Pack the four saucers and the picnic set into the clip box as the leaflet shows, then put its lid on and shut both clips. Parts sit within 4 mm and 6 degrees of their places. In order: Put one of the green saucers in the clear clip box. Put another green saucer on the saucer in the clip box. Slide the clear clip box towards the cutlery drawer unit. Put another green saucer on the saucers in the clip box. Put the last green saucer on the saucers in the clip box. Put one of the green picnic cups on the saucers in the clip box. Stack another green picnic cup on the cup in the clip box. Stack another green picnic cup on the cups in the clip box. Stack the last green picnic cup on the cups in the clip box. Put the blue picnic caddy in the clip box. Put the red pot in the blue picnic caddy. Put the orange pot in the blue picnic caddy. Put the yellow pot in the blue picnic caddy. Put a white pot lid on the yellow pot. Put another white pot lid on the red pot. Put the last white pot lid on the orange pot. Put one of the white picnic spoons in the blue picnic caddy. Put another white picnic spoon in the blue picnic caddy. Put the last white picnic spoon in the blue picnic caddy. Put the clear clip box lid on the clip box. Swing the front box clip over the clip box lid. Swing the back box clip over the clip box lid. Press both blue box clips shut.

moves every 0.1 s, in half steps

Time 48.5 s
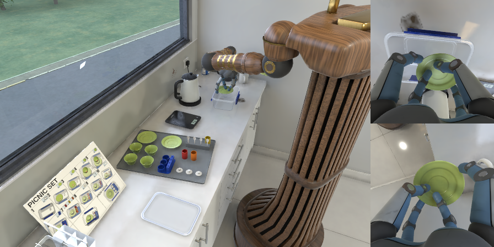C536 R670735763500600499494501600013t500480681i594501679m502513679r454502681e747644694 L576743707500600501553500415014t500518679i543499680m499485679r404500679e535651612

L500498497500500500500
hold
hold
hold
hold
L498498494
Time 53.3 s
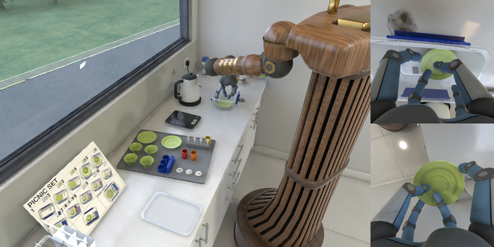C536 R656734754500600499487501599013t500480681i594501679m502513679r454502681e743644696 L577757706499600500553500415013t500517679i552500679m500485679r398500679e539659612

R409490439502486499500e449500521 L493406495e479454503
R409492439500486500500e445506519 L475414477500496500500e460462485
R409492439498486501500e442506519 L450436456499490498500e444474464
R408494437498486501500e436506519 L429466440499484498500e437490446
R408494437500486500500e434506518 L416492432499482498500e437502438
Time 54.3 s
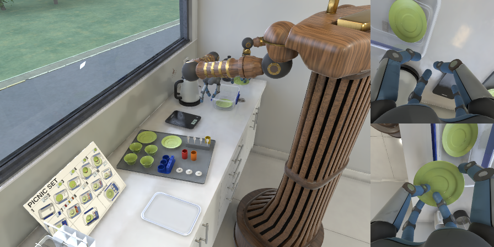C536 R606734722500600499461501592013t500480681i594501679m502513679r454502681e710646705 L541742677500600501573501432013t500517679i552500678m500485679r398500679e508651582

R412514439500486500500e412516503 L413506428499480498500e461504425
R412520439501486502500e409518497 L414506426498482501500e465504427
R413524441501486502500e408520493 L417508427498482501500e471504427
R420524445501488502500e414518490 L415508428500482500500e473504427
R431522452501490502500e423516488 L415508428500482500500e478504429
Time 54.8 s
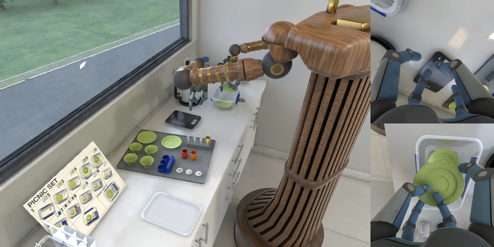C536 R583740707501600500450500587013t500480681i594501679m502513679r454502681e688650704 L518744658500600501584501446013t500517679i552500678m500485679r398500679e498652559

R452514467500492503500 L415506428498480501500e482502431
R473506481 L418504431498480501500e486502435
R491500492 L418502431500482500500e487502437
R500498497500498500500 L418502431500482500500e490500440
R503498500 L415502431498482501500e494500444
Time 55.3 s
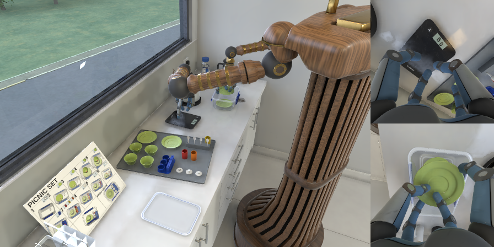C536 R577742703501600500447500585013t500480681i594501679m502513679r454502681e680651702 L494746639500600500592500462013t500517679i552500678m500485679r398500679e493652538

L416504432498482501500e496500450
L423504437500482500500e497500454
L436502445500484500500e498498464
L454502460498490501500
L473500476498494501500
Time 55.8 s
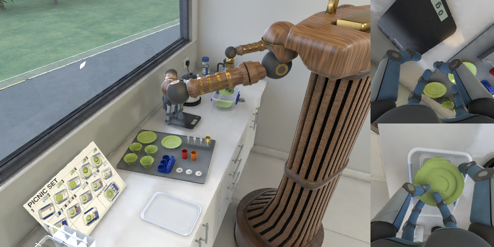C536 R577742703501600500447500585013t500480681i594501679m502513679r454502681e680651702 L476747625500600500597500474013t500517679i552500678m500485679r398500679e492651524

L491498489
hold
L503498500
hold
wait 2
L506498500
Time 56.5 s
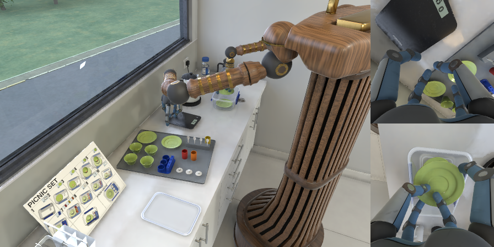C536 R577742703501600500447500585013t500480681i594501679m502513679r454502681e680651702 L475747624500600500597500475013t500517679i552500678m500485679r398500679e492651524

L507498502
hold
hold
R503500500
R501512502496502498500
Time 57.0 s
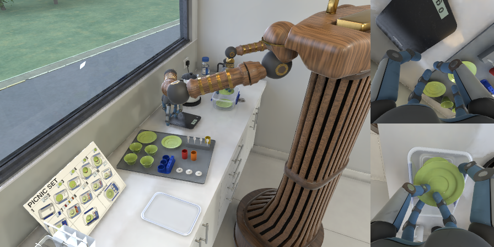C536 R577743704501600500447501585013t500480681i594501679m502513679r454502681e680651702 L476748624500600500597500475013t500517679i552500678m500485679r398500679e492651524

R498526501493502495500
R497548500495500497500
R499566498496500498500 L503498500
R503572500e480536483
R504570502e483532483
